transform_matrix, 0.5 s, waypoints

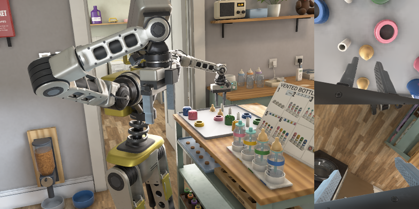R 304 -352 367, 0 0 -100, 0 100 0, 110. L 158 669 86, 0 0 -100, -81 -59 0, 34. Base. Camera 647 -977 598, -47 83 -28, 88 48 -6
right matrix: -1.000 -0.001 0.000 0.304 -0.001 1.000 0.000 -0.352 0.000 0.000 -1.000 0.367; gripper: 0.110
left matrix: 0.590 -0.808 -0.001 0.158 -0.808 -0.590 -0.002 0.669 0.001 0.002 -1.000 0.086; gripper: 0.034
base: 0.000 0.000 0.000

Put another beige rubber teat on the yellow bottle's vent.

right matrix: -1.000 -0.002 0.000 0.304 -0.002 1.000 0.000 -0.353 0.000 0.000 -1.000 0.367
left matrix: 0.590 -0.807 -0.002 0.156 -0.807 -0.590 0.003 0.670 -0.004 0.000 -1.000 0.049
